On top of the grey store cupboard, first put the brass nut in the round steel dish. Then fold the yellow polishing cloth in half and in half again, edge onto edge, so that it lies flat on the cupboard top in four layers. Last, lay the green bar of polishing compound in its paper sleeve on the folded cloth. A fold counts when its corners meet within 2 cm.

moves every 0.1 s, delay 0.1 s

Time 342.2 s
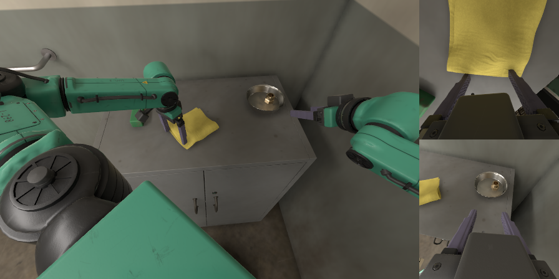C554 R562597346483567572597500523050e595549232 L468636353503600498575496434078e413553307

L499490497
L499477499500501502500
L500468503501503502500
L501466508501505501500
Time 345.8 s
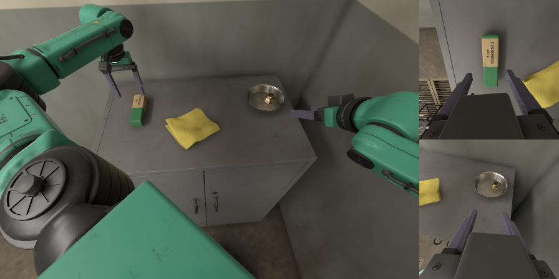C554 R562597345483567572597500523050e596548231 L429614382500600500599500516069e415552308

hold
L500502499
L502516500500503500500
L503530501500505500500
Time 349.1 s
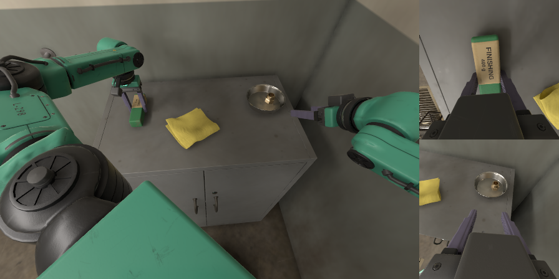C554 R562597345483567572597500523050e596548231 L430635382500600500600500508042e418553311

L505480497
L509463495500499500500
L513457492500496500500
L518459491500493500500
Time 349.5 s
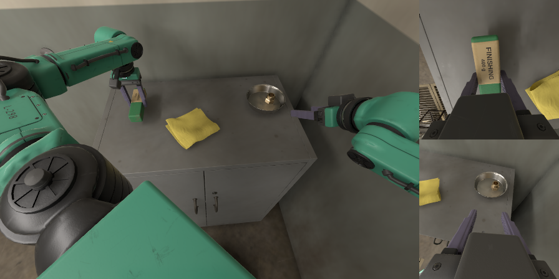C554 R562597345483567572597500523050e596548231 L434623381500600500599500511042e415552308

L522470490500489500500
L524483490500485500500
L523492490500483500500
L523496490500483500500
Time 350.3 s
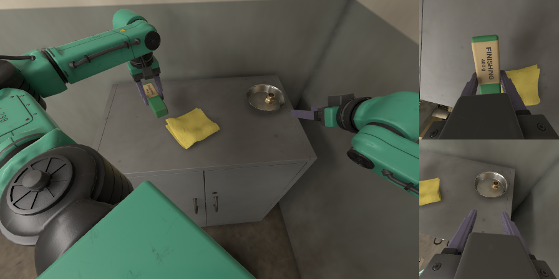C554 R562597345483567572597500523050e596548231 L453615374500600500583500555042e415552309

L522498491500484500500
L522498490500483500500
L522498490500483500500
L522498490500483500500
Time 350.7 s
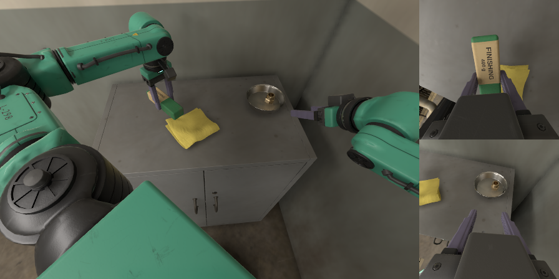C554 R562597345483567572597500523050e596548231 L463615370500600500566500575042e417551311

L522498490500483499500
L522498490501484499500
L522498490500484500500
L522498490500483500500
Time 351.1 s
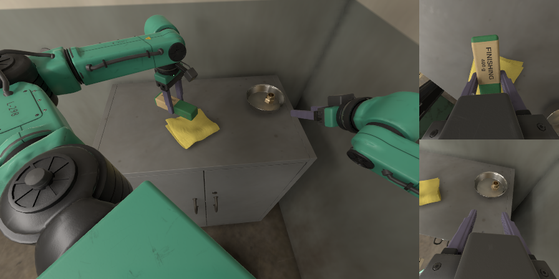C554 R562597345483567572597500523050e596548231 L472616367500600500545500589042e420551313

L522499490500483500500
L521501490500484500500
L518510492500486499500e509497508
L514518494500490499500
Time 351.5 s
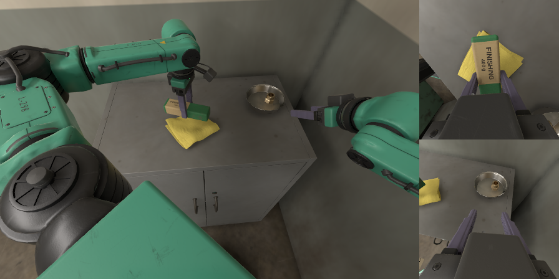C554 R562597345483567572597500523050e595549231 L481619363500600500522500597042e423551317

L507513496501494500500
L502503497501498500500
hold
hold
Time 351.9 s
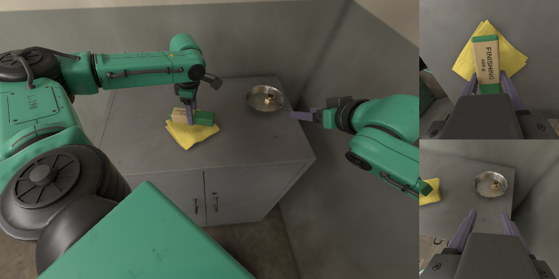C554 R562598345483567572597500523050e595549231 L483623363500600500517500598042e424552317

L500507499
L500517499
L498517499
L496512499
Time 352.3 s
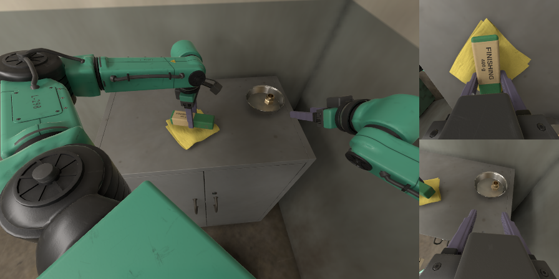C554 R562598345483567572597500523050e595549231 L483630363500600500517500598042e425553318

L495507499
L494505499
L495504499
L496504500
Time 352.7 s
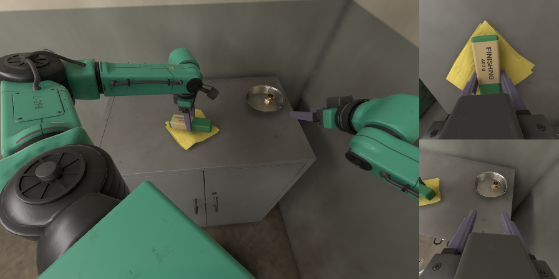C554 R562598345483567572597500523050e595549231 L481633363500600500518500598042e424554317

L498502499
L499500498
hold
hold
hold
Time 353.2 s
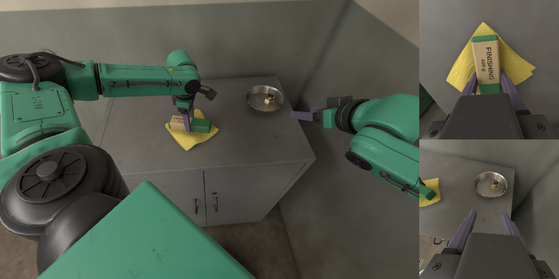C554 R562598345483567572597500523050e595549231 L480634364501600500517500598042e424554317

L500501499500500501518
hold
L499500498
hold
L500496499
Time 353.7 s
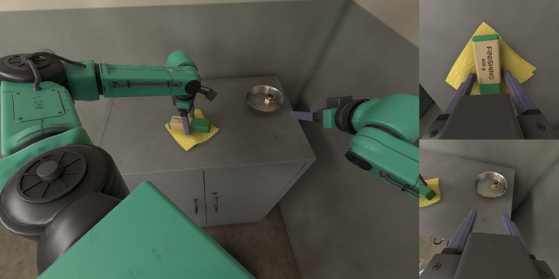C554 R562598345483567572597500523050e595549231 L480635364501600500517500598060e424554317

R500499498 L500484499
L500471498
L500464498
L501462498500500501505
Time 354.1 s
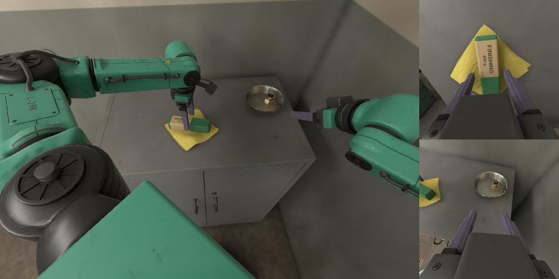C554 R562598345483567572597500523050e595549231 L480624363501600500517500598060e422552316

L500460499
L500458499500500500510
L500456499
L500458498
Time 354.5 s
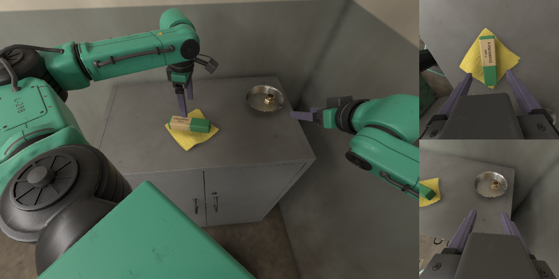C554 R562598345483567572597500523050e595549231 L480606364500600501517499598070e422550316

L500473498
hold
L501499499
hold
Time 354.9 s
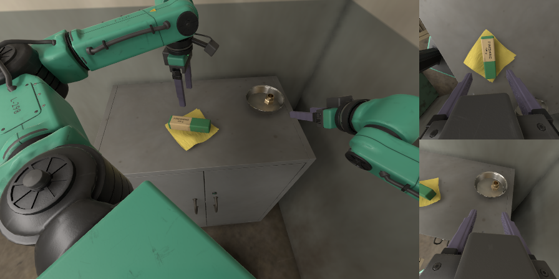C554 R562598345483567572597500523050e595549231 L480599364500600501517499598070e422549316

hold
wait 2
L500500499
hold
hold
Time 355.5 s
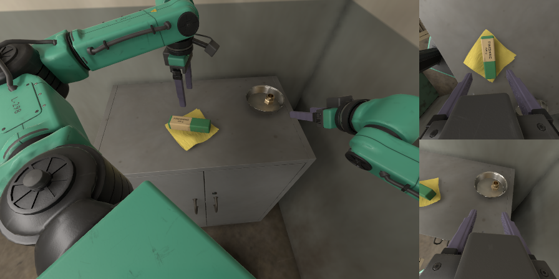C554 R562598345483567572597500523050e595549231 L480600364500600500517500598070e423549316

L500499498
hold
hold
hold
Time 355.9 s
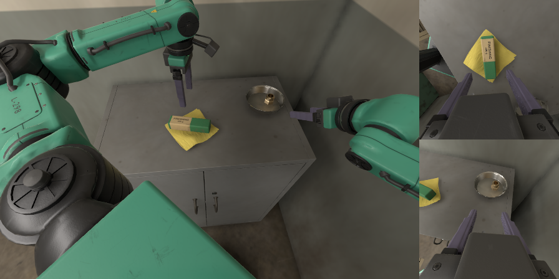C554 R562598345483567572597500523050e595549231 L480600364500600500517500598070e422549316

hold
hold
hold
hold
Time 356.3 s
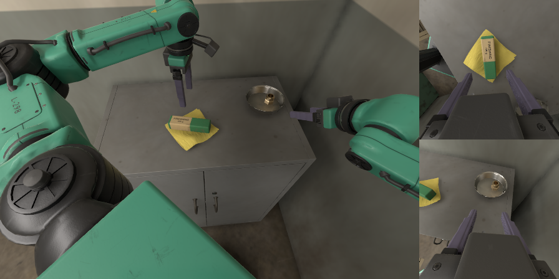C554 R562598345483567572597500523050e595549231 L480600364500600500517500598070e422549316

done
